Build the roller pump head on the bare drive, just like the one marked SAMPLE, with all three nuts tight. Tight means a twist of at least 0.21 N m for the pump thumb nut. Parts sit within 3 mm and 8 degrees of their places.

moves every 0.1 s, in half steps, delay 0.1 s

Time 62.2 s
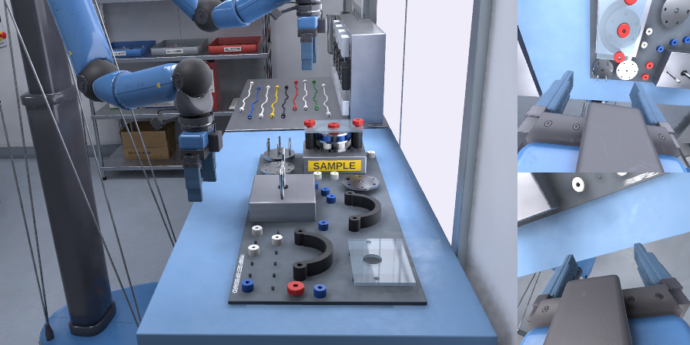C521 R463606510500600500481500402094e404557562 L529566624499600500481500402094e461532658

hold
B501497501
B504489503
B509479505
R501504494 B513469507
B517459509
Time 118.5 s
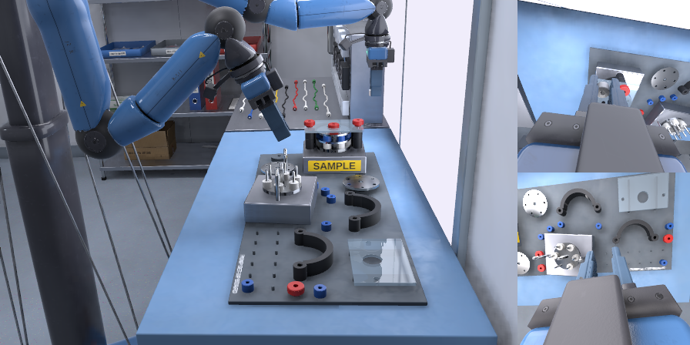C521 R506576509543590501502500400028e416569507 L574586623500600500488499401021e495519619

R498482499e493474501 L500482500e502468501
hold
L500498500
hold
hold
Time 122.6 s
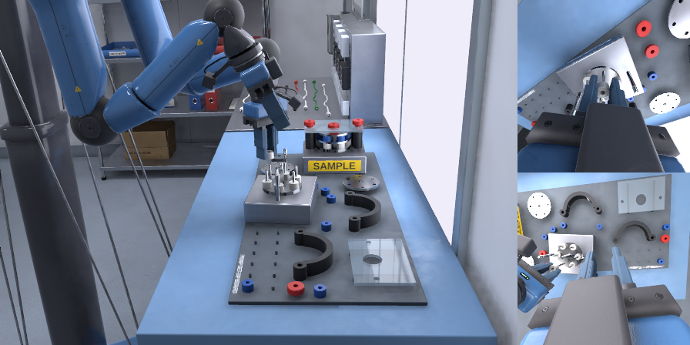C521 R506573508543590501502500400028e415565507 L498604551500600500575501566021e435561599

L502526501
L502530501
L500540500
L499546502
L497542501
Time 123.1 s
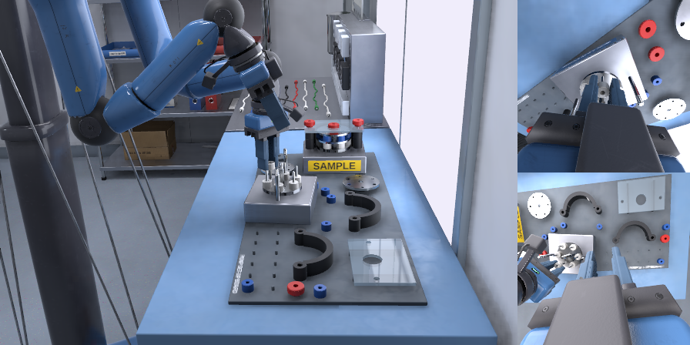C521 R506573508543590501502500400028e415565507 L498614551499600500575501566021e435562599

L498530499
L500516500
hold
hold
hold
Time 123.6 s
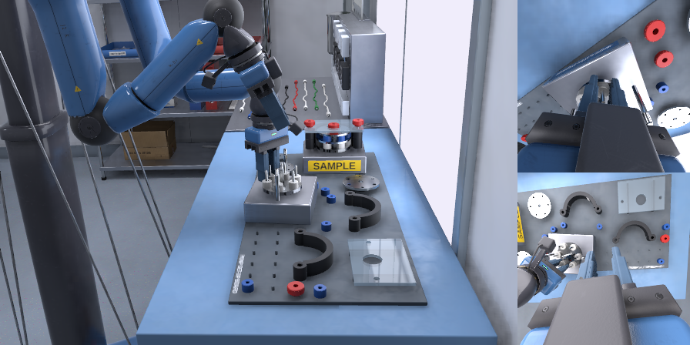C521 R505573508543590501502500400028e415565507 L498619551500600499575501566021e434562600

L500500500500500500500
hold
hold
hold
L500500500500500500515
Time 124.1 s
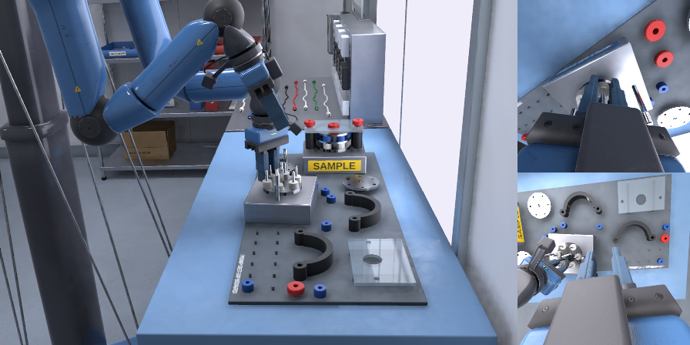C521 R506573508543590501502500400028e415565507 L498619551500600499575501566021e434562600

L500500500500500500507
hold
hold
hold
hold
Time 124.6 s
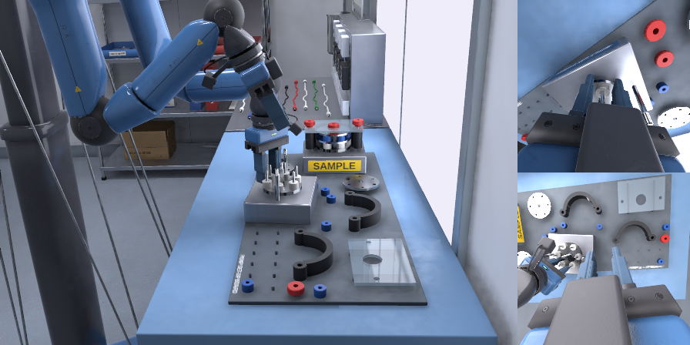C521 R506573508543590501502500400028e415565507 L498619551500600499575501566028e434562600

L500498500
L500484500
L499462502
L500440500
L498426499
